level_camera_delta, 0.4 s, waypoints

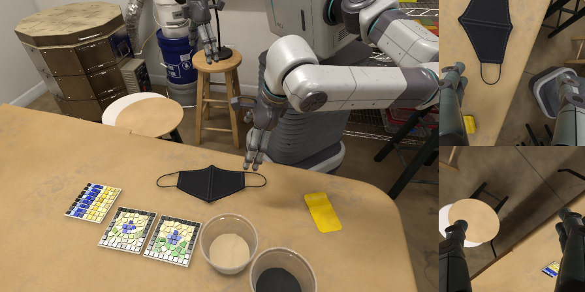R -72 346 796, 0 100 0, 48 0 -88, 126, tips 0 -75 146, 12 74 147, -12 74 147. L 55 446 477, -28 95 16, 2 -16 99, 126, tips 0 75 145, 12 -74 147, -12 -74 147. Camera 1310, -3 70 72, 100 5 0

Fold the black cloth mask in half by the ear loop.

R499500500500500500500 L488501454483503498500
